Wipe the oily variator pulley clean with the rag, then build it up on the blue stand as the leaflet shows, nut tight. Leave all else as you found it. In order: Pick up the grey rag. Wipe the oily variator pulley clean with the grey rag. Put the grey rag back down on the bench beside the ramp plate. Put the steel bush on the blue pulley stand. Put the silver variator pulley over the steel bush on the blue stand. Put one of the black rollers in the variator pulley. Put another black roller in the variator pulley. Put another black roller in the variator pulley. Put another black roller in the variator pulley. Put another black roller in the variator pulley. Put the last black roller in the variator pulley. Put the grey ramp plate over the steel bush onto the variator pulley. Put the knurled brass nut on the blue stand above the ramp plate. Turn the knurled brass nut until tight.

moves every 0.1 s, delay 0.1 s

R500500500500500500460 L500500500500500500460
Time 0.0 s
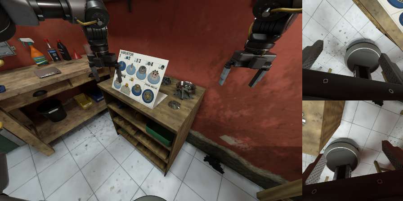C539 R587556346500600500599500486110e598490284 L444563367500600500599500486110e413494313

R497502497500496500500 L498501496500500500460
R492506493500491500500e505497493 L495503489500499500460e487495491
R484511486500483500500 L490506479500497500500e477491484
R476516480500475500500 L486509469500496500460e469492479
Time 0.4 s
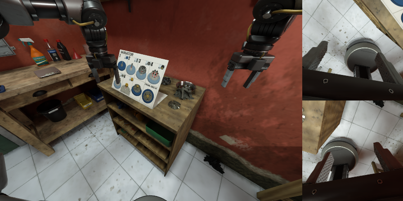C539 R584558343500600500600500498070e600489281 L442564363500600500599500488080e408493310

R471520475500469500500 L483511461500496500460e460498478
R469522475500467500500 L482513458500496500460e457503479
R471521476500468501500 L483512462500496499460e461506482
R474519478500472501500 L485510467500496499463
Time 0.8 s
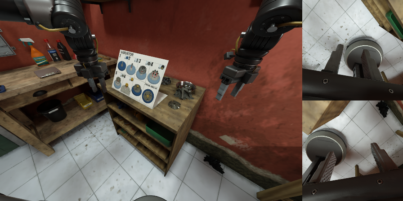C539 R573567334500600500591500541070e605490279 L435569348500600501600500494023e393493302

R481515483500478501500 L490507475
R488509490500486500500 L494505484499498500500
R494504495500493500500 L497503492
R498502499 L498501497
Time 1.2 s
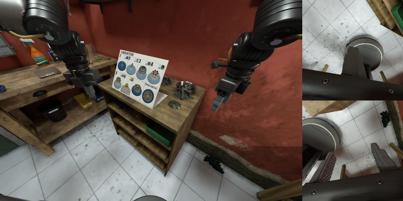C539 R567571329500600500580499560070e606490279 L432571340500600500600500497000e386495298

hold
hold
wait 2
R500496500e500496499 L500497500e501495500
R500491499e500490499 L500491500e501489500
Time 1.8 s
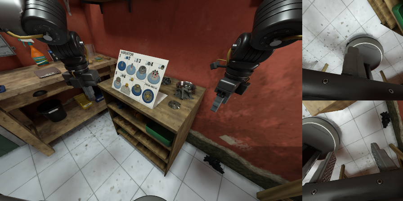C539 R567571329500600500580500560070e606490279 L432571340500600500600500497000e385495298

R500484499e500484500 L501484500e501483500
R500479499e500479500 L500478499e501479500
R500474500e499476499 L500474499e501476499
R500472500e498475498 L500472500e501475499
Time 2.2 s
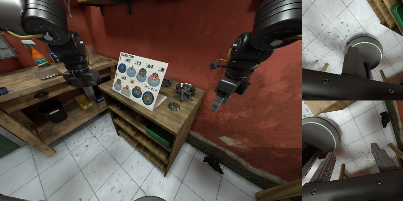C539 R567571329500600500580500560070e605489279 L432571340500600500600500497000e386493298

R500473500e499476499 L500474500e501476499
R500475500e499476500 L500475500e501477500
R500477500e500477500 L500477500e500478500
R500479500e500478500 L500479500e500478501
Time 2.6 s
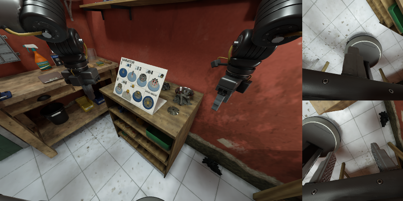C539 R567569329500600500580500560070e605488278 L432569340500600500600500497000e386493297

R500479500e500478500 L500479500e500478501
R500478500e500478500 L500478500e500478500
R500478500e500479500 L500478500e500478500
R500478500e500479500 L500478500e500478500
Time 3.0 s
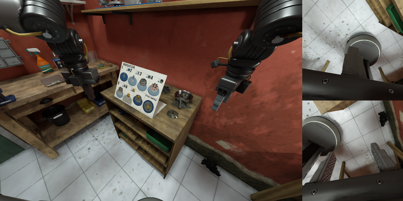C539 R567569329500600500580500560070e605488278 L432569340500600500600500497000e386493297

R500479500e500478500 L500479499e500478501
R500478500e500478500 L500478500e500478501
R500478500e500478500 L500478500e500478500
R500478500e500478500 L500478500e500478500
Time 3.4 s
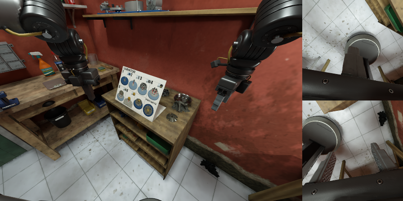C539 R567569329500600500580500560070e605489278 L432569340500600500600500497000e386493297

R500478500e500478500 L500478499e500478500
R500480499e501479501 L500480500e500479501
R500484499e502481502 L500484500e499481503
R500490500e502487502 L500490500e499487502
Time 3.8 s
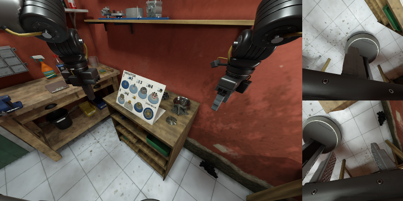C539 R567570329500600500580500560070e605489279 L432570340500600500600500497000e386493298

hold
hold
hold
hold
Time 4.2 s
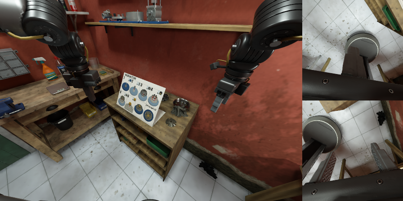C539 R567571329500600500580500560070e606490279 L432571340500600500600500497000e385495298

hold
B500500502
B500500509
B500500522
B500500536
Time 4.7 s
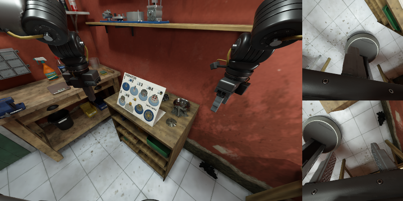C539 R567571329500600500580500560070e604490280 L432571340500600500600500497000e384495297

L497500499 B500500548
R497499500 B500500557
B500500565
R499500500500499500500 B500500571
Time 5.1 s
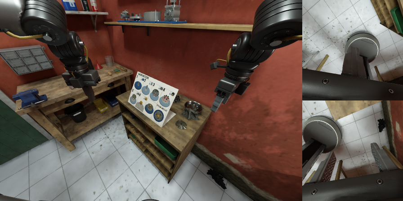C539 R566571329500600500580500560070e604490282 L432571340500600500600500497000e383495295

R500500500 B500500576
L499500499 B500500578
R499499500 B500500577
B500500574
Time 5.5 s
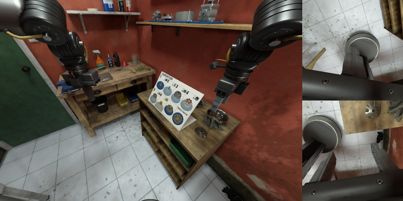C539 R566571329500600500579500561070e603490282 L431571340500600500600500497000e383495294

B500500569
B500500563
L502499500 B500500553
R502500499 B500500541
